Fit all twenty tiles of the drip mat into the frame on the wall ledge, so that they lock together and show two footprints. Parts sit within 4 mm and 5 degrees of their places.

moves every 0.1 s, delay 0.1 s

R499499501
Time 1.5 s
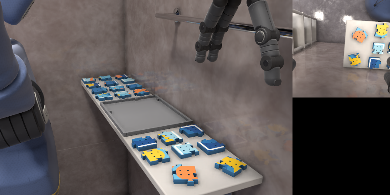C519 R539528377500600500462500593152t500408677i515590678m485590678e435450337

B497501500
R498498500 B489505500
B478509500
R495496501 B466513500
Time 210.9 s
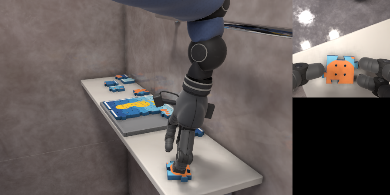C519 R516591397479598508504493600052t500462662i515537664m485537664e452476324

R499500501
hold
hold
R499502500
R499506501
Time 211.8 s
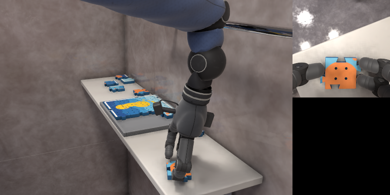C519 R516596397479598508505493600052t500462662i515537664m485537664e453478324

hold
hold
hold
Rt500508496i500491496m500492496
Rt500512496i500488496m500489496
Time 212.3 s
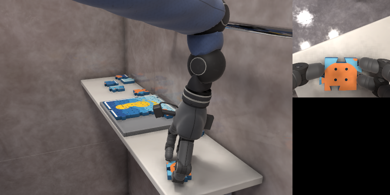C519 R516597397480598508505493600052t500462662i515537664m485537664e453479324

Rt500510497i500489497m500489497
Rt500496502i500489499m500503501
Rt500498501i500500499m500500499
Rt500503499i500500498m500497498
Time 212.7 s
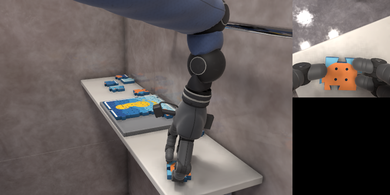C519 R516596397480598508505493600040t500466661i515525660m485533662e453479324

Rt500501500i500504499m500499499
Rt500502497i500500501m500498498
Ri500500501
Rm500497498
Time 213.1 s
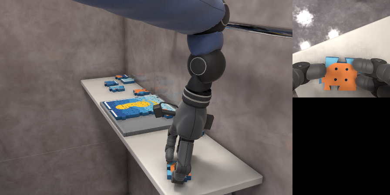C519 R516597397480598508505493600042t500465661i515526659m485534661e453479324

Rt500502499i500499500
R499497500t500503498i500498499m500496498
R499496500t500504498
R499496500i500498499m500495498
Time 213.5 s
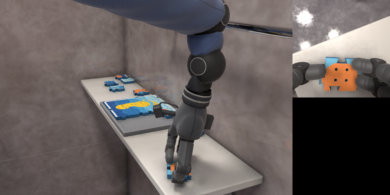C519 R516597397480598508505493600041t500465659i515525659m485534660e453479324

R498496500t500504498m500494498
R498495501t500505499i500498500m500493498
R498493501
R499490501t500506498i500498499
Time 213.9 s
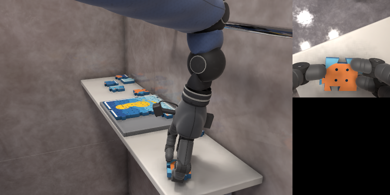C519 R516596397480598508505493600040t500466658i515523659m485534660e453479324

R499489500m500492497e500496501
R499489500t500506497i500498499m500491497e500496501
R498491500t500509497i500496499m500488496e500497501
hold
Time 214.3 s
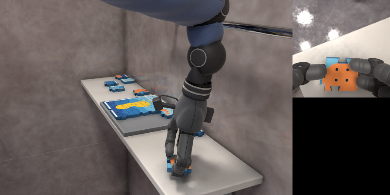C519 R516592397480598508505493600039t500466659i515521658m485535660e452477324

R499497500t500510497i500496500m500487496
Rt500511497i500497500m500486496
hold
R499496501500499500500m500484495
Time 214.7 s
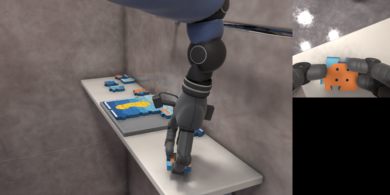C519 R516591397480598508505493600036t500467659i515517657m485535661e452476324

R498491502500497500500
R496489508500490500500
R491491516500479500500
R487495523500470500500
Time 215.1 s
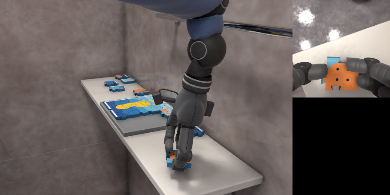C519 R515589398479598507498493600035t500468660i515516657m485536662e453475325

R485497527500464500500e516486526
R485498528501462500500e515474531
R485497528501461500500e514472533
R486497528500462499500e514481532
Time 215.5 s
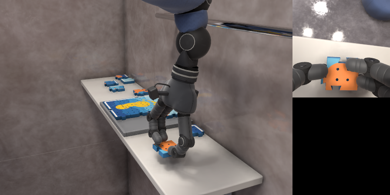C519 R510588409478598497451492587035t500468660i515516657m485536662e459468335

R488498530500462499500e514487531
R491498531501462500500e514488533
R494498533501462500500e513487534
R495497534501462500500
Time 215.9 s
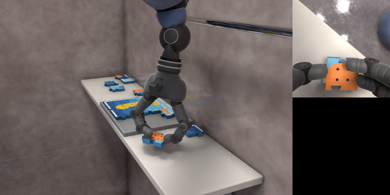C519 R505588421484598486411492546035t500468660i515516657m485536662e464460349

R495498534500462500500i500499500m500483493
R498498533500463500500
R500498534501462500500e508490532
R500498533501462500500e506489529
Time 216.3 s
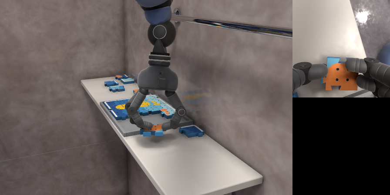C519 R505588435493598480401491491035t500468660i515515657m485536662e469455364

R500497534501462500500e507497524
R501497535501462500500e507501521
R502500534501462500500e505499521
R502500533500462500500
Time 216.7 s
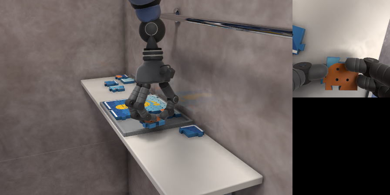C519 R506587449504598480421491439035t500468660i515515657m485536662e472451376

R501498533501461500500
R501497532501462499500
R502498530501462499500e503503509
R502499532501462500500e506514504
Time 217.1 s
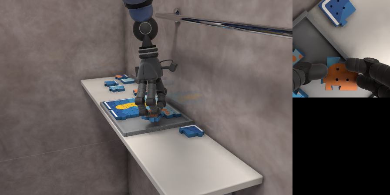C519 R507587463514598486467491406035t500468660i515515657m485536662e473449384

R501500533500463500500e508520501
R501502530500467500500
R501503527501472500500
R500504519501480500500
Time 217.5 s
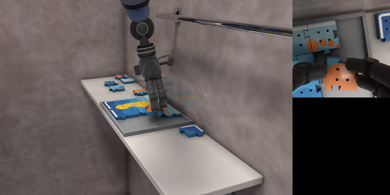C519 R509588477519598494520490402035t500468660i515515657m485536662e475453387

R501506509501490500500
R501506502
hold
R500500500500500499500
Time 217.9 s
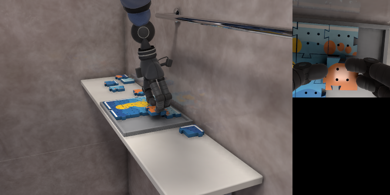C519 R510591482519598498538491408035t500468660i515515657m485536662e476455389

hold
hold
R498499501500500501500
R498500501500500502500
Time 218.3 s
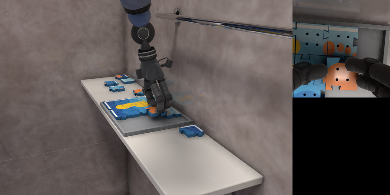C519 R510591482520598498538491408035t500468660i515515657m485536662e476455389

R499500501500500502500
R499500500
R498501500
R498503500
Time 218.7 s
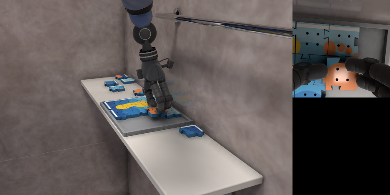C519 R510592482517598499538492408035t500468660i515515657m485536662e476456389

R499503501
R499503501
hold
hold
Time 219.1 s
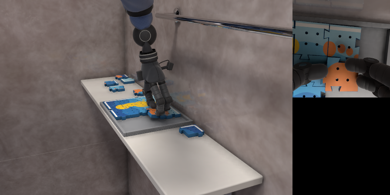C519 R510594482517598499538492408034t500468660i515515657m485536662e477457389

R499499500
hold
hold
hold
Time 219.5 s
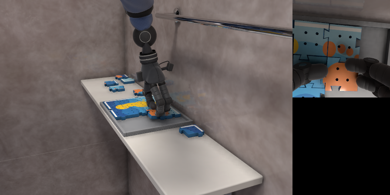C519 R510594482517598499538492408035t500468660i515515657m485536662e477457389

R500498501
R500497501t500509497m500482492
hold
hold
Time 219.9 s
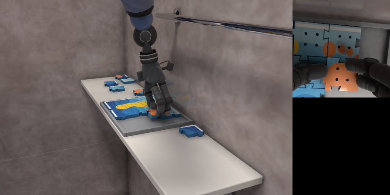C519 R510594482517598499538492408035t500467661i515515657m485535661e477457390

hold
hold
R498498500t500505498m500492497
R498497500t500501500m500500501
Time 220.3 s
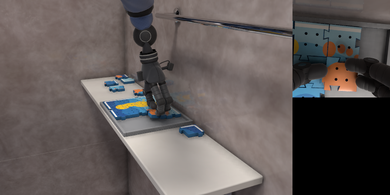C519 R510594482517598499538492408035t500467661i515515657m485534661e477457389

R499496500t500499502i500502500m500502503
R499495501t500497505i500503500m500503505
R499493501t500494508i500509501m500505508
R499491501t500497502i500517503m500502503
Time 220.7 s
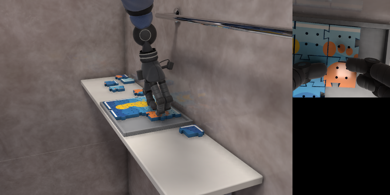C519 R510593482517598499538492408039t500465664i515517657m485537665e477457389

R499491500t500499497i500518506m500499498
R498492500t500500495
R498493500i500507503
R499495501t500499498i500503501
